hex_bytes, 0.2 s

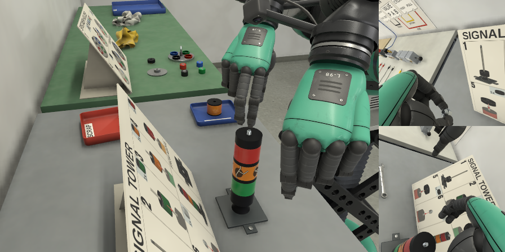R 111 260 484, 0 100 0, -41 0 -91, 75, tips 15 2 125, 24 92 125, 6 92 125, -10 40 66, -21 39 59. L 118 246 270, -1 100 0, 43 1 90, 2, tips 16 -35 124, 16 -58 125, 6 -45 63, -10 -43 56, -22 -42 51. Base. Camera 518, 0 53 85, 100 1 0

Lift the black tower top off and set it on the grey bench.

7F780382F8008008003B57FF81C7FF8017E58007FC7DF800800800800800800800800800800800800800FFF800800800800800800800800800800800800800800800800800800
